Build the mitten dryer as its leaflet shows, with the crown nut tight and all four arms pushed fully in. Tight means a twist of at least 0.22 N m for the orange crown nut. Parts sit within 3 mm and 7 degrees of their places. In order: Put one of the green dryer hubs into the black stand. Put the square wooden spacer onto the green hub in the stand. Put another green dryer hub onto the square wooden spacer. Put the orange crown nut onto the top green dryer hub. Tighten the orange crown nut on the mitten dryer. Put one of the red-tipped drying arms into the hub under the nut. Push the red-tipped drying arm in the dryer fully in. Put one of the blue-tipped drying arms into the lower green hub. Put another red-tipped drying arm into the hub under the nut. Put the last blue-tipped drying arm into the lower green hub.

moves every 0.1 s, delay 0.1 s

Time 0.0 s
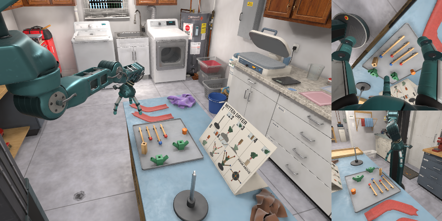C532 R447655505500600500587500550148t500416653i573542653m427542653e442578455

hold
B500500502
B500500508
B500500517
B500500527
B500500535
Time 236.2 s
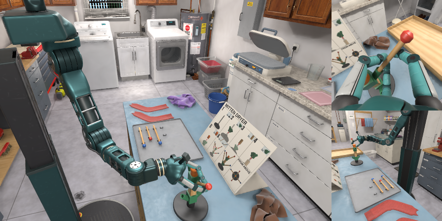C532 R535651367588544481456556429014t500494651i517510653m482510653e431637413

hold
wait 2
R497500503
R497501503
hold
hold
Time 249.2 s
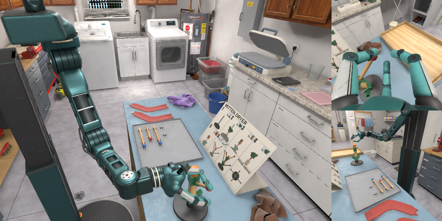C532 R533641347588544480456556430030t500469652i517510653m483510653e435628400

R501499500
R501496497
R499493495t500501501
R495491494t500502501
R491489495
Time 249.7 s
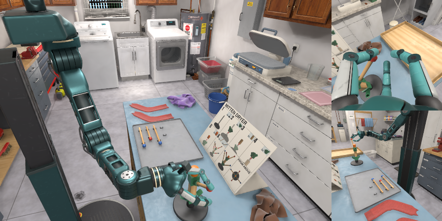C532 R533638346588544481456556430029t500470652i517510653m483510653e436627398

R488489498
R487489500
R491493501
hold
hold
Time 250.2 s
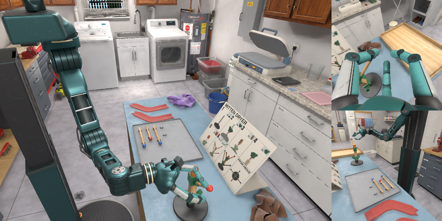C532 R527634345588544481456556430029t500471653i517510653m483510653e433628398

hold
hold
R498500504498498498500
R496500508495496497500
R494501513492494496500
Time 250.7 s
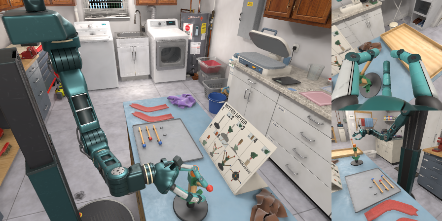C532 R527634347589542482459554427029t500471653i517510653m483510653e432629399

R493501516490493496500
R491503519488492495500
R491503522486491493500
R491503523485491492500
R491502523485491492500
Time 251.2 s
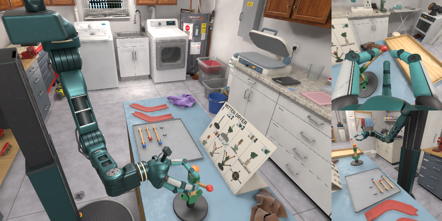C532 R522635358596526488478536409029t500471653i517510653m483510653e428634404

R491501523485491493500
R492502524485491493500
R493502524485492492500
R493502525485492492500
R493502525485492492500
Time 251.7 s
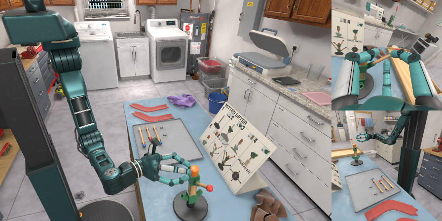C532 R518636370599511496495514401029t500471653i517510653m483510653e424638410

R494502525485492492500
R494503525485492492500
R495503523486493493500
R497502515491495496500
R499501505
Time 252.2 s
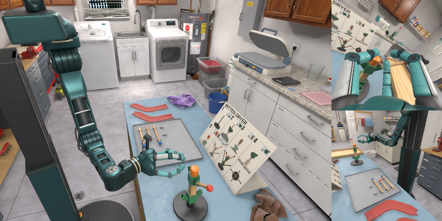C532 R515636383600498508508488401029t500471653i517510653m483510653e422641415

hold
hold
hold
hold
R498501511494497496500
R497503522487494493500
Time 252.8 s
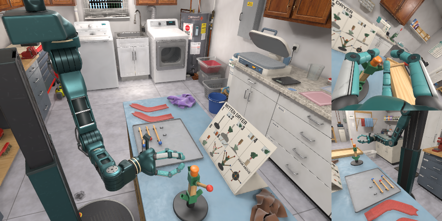C532 R515636383600498509508487401029t500471653i517510653m483510653e422641415

R496505527485492492500
R496505527485492491500
R496505527485492491500
R497504527485492492500
R497504527485492492500
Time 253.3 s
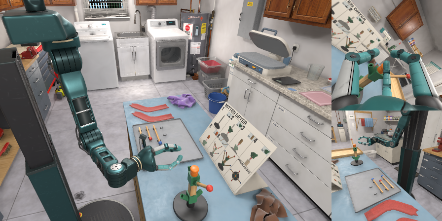C532 R513639399595486526518456412029t500471653i517510653m483510653e421643420

R496504528485491492500
R496505528486491492500
R497506527486491492500
R497507527486491492500
R496506526486491491500
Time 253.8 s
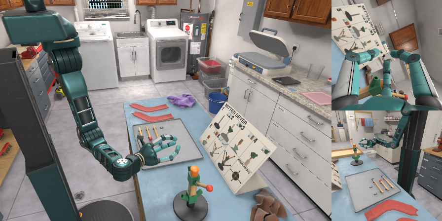C532 R511641413588482544522434428029t500471653i517510653m483510653e420644424

R495506526486490491500
R495507526486490492500
R495508526486490492500
R496509525486490492500
R497509524487490492500
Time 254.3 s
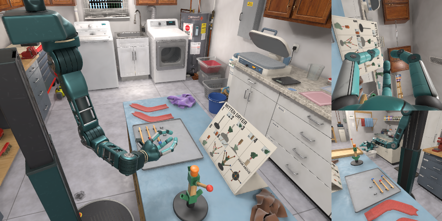C532 R508645428575482564520414452029t500471653i517510653m483510653e420645428

R497508524487490492500
R496508523487490491500
R495508522487489491500
R495508522487489492500
R496508522487489492500
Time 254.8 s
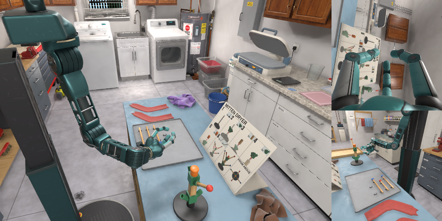C532 R505650441558489580512403478029t500471653i517510653m483510653e421645430

R496510521487489491500
R496510520488489491500
R495510520488489492500
R495510520488489492500
R495511519488489491500
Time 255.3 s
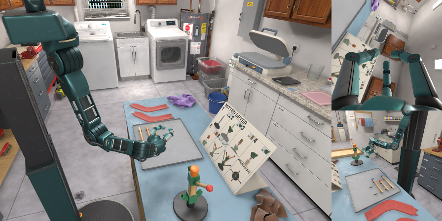C532 R502656453538502593496400504029t500471653i517510653m483510653e422645432

R496511519488488491500
R497511518488488491500
R497510517488488491500
R497510517488488492500
R496510517488488492500
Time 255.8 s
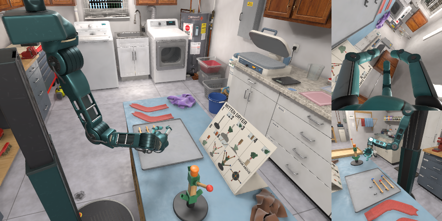C532 R499663463518519597477405523029t500471653i517510653m483510653e424645435

R496511516489489491500
R496512516489488491500
R497511516489488491500
R497510515489488491500
R497510514489488491500
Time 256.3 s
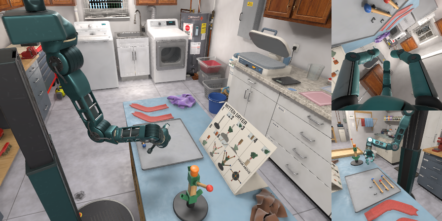C532 R497669471502535594457416533029t500471653i517510653m483510653e425645438

R497510514489488491500
R498509514489488491500
R498509514489487491500
R499509514490487491500
R498510514490488492500
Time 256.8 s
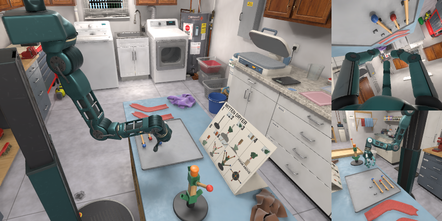C532 R496674478489554583436432536029t500471653i517510653m483510653e427645442

R498510513489488492500
R498510513489487491500
R499509514490487491500
R498508515490487491500
R498508515489487491500
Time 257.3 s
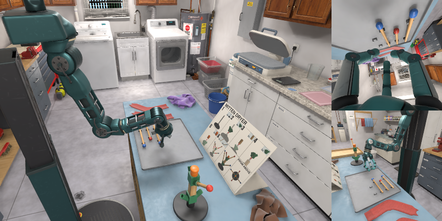C532 R494681486480573565417452528029t500471653i517510653m483510653e427645446

R497509514489488491500
R497509513490488491500
R497509513490487491500
R497508514489487492500
R497508514489487492500
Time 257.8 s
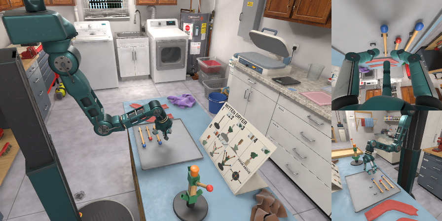C532 R493686493480588544405471515029t500471653i517510653m483510653e426645451

R497508514490488491500
R496508514490488491500
R495508513489487492500
R495508513489487492500
R495507512489488491500
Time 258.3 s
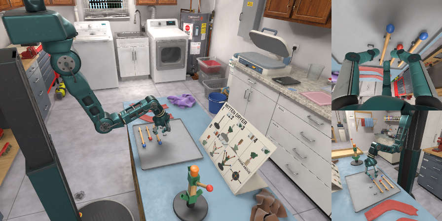C532 R491690499487597521401488495029t500471653i517510653m483510653e424645455

R494507512490488491500
R494507511491489493500
R495506509491490494500
R496504506493492495500
R497504504496494496500
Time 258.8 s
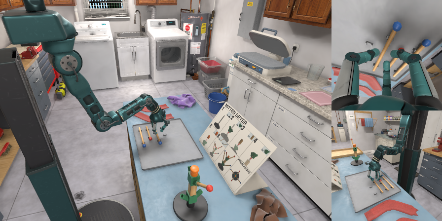C532 R489694504497600503402498478029t500471653i517510653m483510653e421645458

R498509502498497498500
R499515501
R499517500
R500515500
R501512500
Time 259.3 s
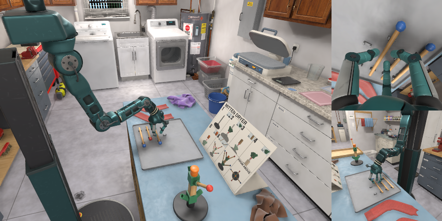C532 R488701504499600500403499474029t500471653i517510653m483510653e420645458

R501510499
R501507499
R501504500
R502502501
hold
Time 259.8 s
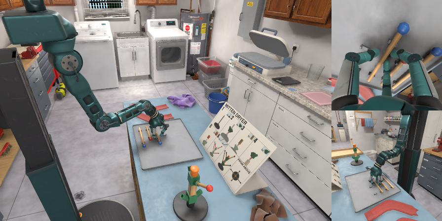C532 R488704504499600500403499474029t500471653i517510653m483510653e421645458

hold
R501499500
hold
hold
R500500500i501500500
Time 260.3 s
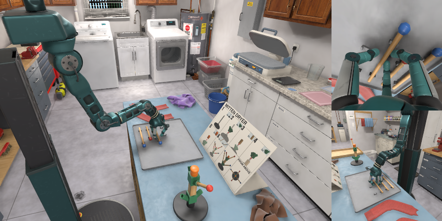C532 R489704504499600500403500474029t500471653i517510653m483510653e421645458

hold
hold
R501501500
hold
hold
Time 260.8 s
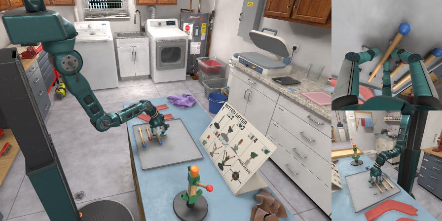C532 R489704504499600500403500474029t500471653i517510653m483510653e421645458

hold
Rt500506502i499499499
hold
Rt500506502m501500499
Rt500508501
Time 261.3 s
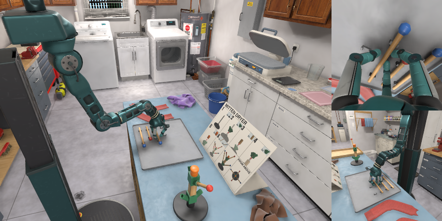C532 R489704504499600500403500474025t500477655i517510652m483510653e421645458

Rt500510500
Rt500511498
Rt500510497
Rt500513495i499500501
Rt500516493
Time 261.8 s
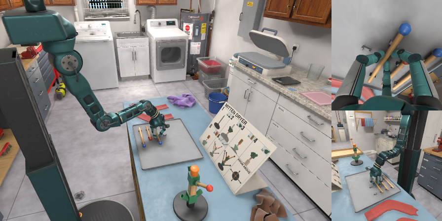C532 R489704504500600500403500474020t500486655i518510653m482510652e421645458

Rt500506498
Rt500510496i499499499m501499501
Rt500514494i498499498m502499501
Rt500518491m503498501
Rt500520488i498499497m504498499
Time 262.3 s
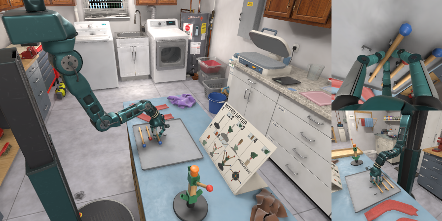C532 R489704504500600500403500474020t500488654i518510653m482511654e421645458

Rt500520488i497498497
Rt500520488i495497498m504497497
hold
R499498500
hold
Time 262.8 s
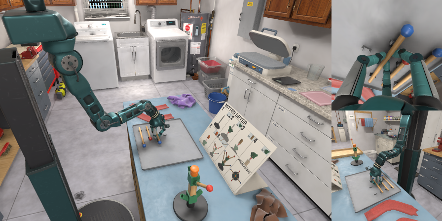C532 R489704504500600500403500475019t500490653i519511652m481511653e421645458

R500497500
R500495500
R500494500t500502500m502499499
R500495500t500504499m503498498
R500497500t500507499m505497498
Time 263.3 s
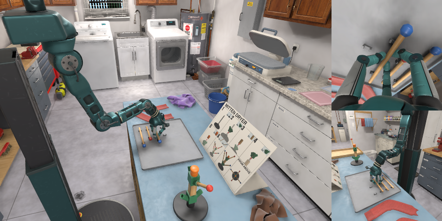C532 R489702504500600500403500474017t500489653i516509652m482510652e421645458

Rt500511496i497498499m506497497
Rt500506498m502499499
Rt500501499m499501501
Rt500495501
Rt500491501m497502501
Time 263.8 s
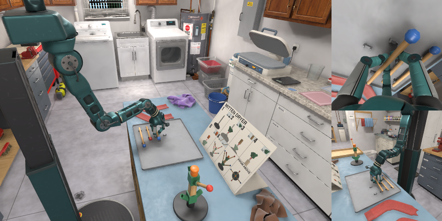C532 R489702504499600500403500474010t500496651i515508651m484509652e421645458

R500500501t500494501
R500501501t500498500
R500503501t500502500
R500504500
R500503500
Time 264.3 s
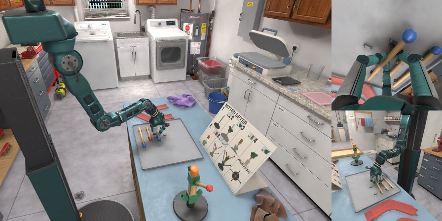C532 R489703505499600500403500474014t500491652i515508651m482510652e421645458

R500502500t500502500m501500500
R500502500
Rt500503500
hold
Rt500502500m502499500
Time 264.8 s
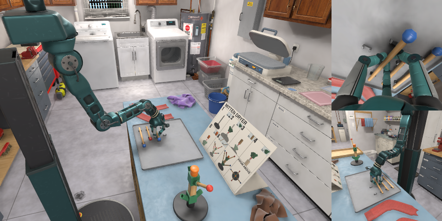C532 R489703505499600500403500474013t500493653i515508651m482510652e421645458

Rm502499501
Rt500500499
Rt500494498i503501501m502499500
hold
Rt500494499m501500499
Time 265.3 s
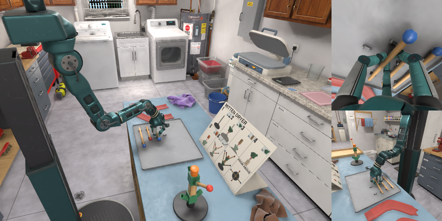C532 R489703505499600500403500474016t500488651i516509652m484509653e421645458

Rt500491500m499500499
Rt500488502
Ri500500501
hold
hold
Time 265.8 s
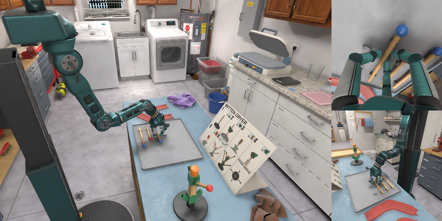C532 R489703505499600500403500474026t500475653i517510653m484510652e421645458

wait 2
Rt500507501
hold
Rt500508501
Rt500510499
Rm499500500
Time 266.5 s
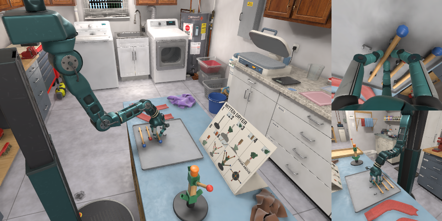C532 R489703505499600500403500474020t500483654i517510653m483510652e421645458

Rt500513496
Rt500516493i500500499
Rt500518491m500500501
Rt500519489i499499498
Rt500519489i498499498m502499501
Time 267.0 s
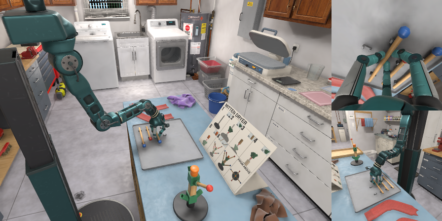C532 R489703505499600500403500474020t500488654i518511652m482511653e421645458

Rt500520488i497498498m503498500
hold
hold
hold
R500498500
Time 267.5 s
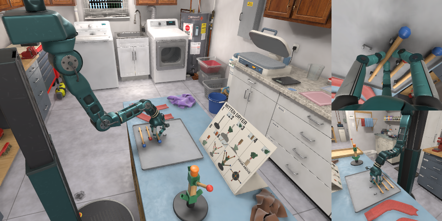C532 R489703505499600501403500474020t500488653i518511652m482511654e421645458

R500497499
R500496499
R500495500
R500494500
R500495500
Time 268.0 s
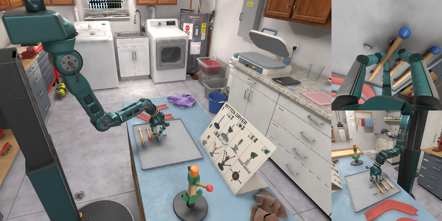C532 R489701505500600500403500474020t500488653i518511652m482511654e421645458

R500496500
hold
hold
hold
R500493500
R501487499501502500500
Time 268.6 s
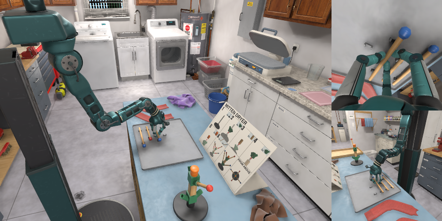C532 R489700505499600500403499474020t500488653i518511652m482511654e421645458

R506488497504506499500
R511494495506510499500
R514496493508513499500
R516495491510514498500
R516495491511515498500
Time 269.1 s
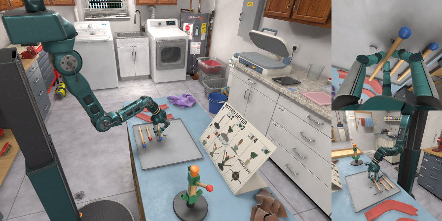C532 R494695503502599511401503490020t500488653i518511652m482511654e422645456

R515496491511516498500
R515496491510516498500
R516496491510515499500
R516496491510515499500
R515496491510514498500
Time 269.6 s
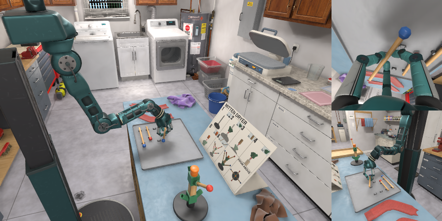C532 R503693498510595529402505520020t500488653i518511652m482511654e422645454

R508498494506509499500
hold
R500500500
hold
R501500500501501500500
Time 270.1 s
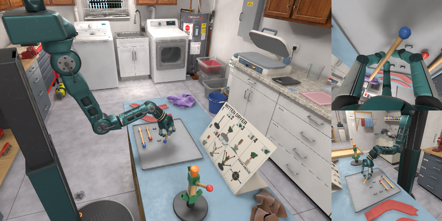C532 R506692496515593534405504531020t500488653i518511652m482511654e422645453

R506498495505506499500
R511497491509512499500
R514496489511514499500
R514496489511515499500
R514496489511515499500
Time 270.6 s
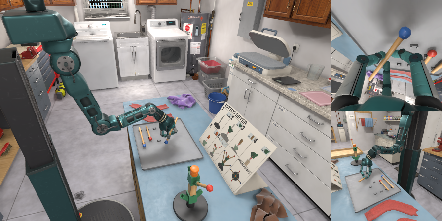C532 R512690492524586544413499549020t500488653i518511652m482511654e422646451

R514497489511515499500
R514497489512515498500
R514496489512515498500
R514495488512514499500
R515495487511514499500
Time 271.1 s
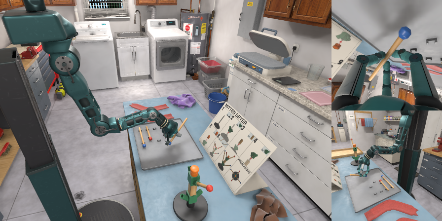C532 R519688487538576553428489568020t500488653i518511652m482511654e422646449

R515496488511515498500
R514496488512515498500
R512496488512514498500
R512496487512514498500
R513495487512514498500
